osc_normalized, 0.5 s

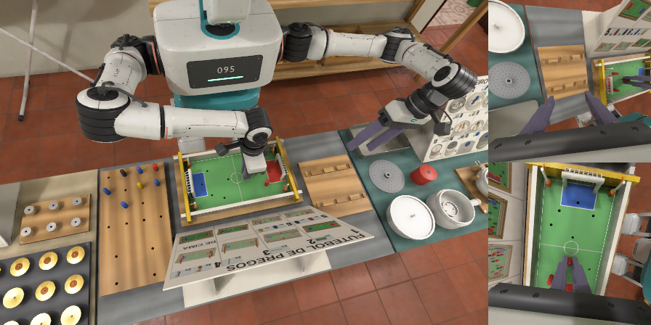R 363 26 30, 0 0 -100, -100 0 0, 12. L 390 363 139, 0 -34 -94, 0 -94 34, 76. Base. Camera 672 -116 747, -43 18 -89, 23 97 8

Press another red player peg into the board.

[-0.001, 0.000, -0.031, 0.000, 0.000, 0.000, 1.00, 0.000, 0.000, 0.000, 0.000, 0.000, 0.000, -0.19, 0.000, 0.000, 0.000]
